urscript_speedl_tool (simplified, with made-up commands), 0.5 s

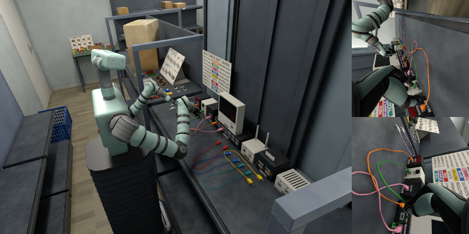R 105 760 1174, 50 86 -12, 24 0 97, 0, tips 13 35 105, 14 42 105, 5 38 53. L -70 766 1416, 56 72 40, -58 0 81, 14, tips 13 -21 104, 13 -58 105, 5 -37 62. Base. Camera 882, -4 53 85, 100 7 0

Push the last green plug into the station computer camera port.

right: speedl(in_tool([-0.114, -0.028, -0.091, 0.07, -0.08, 0.12]), a=5)
right: rq_move(255)
right: set_thumb([0.000, 0.000, 0.000])
right: set_index([0.000, 0.000, 0.000])
right: set_middle([0.000, 0.000, 0.000])
left: speedl(in_tool([0.000, 0.000, 0.000, 0.00, 0.00, 0.00]), a=5)
left: rq_move(209)
left: set_thumb([0.000, 0.000, 0.000])
left: set_index([0.000, 0.000, 0.000])
left: set_middle([0.000, 0.000, 0.000])
set_base([0.000, 0.000, 0.000])
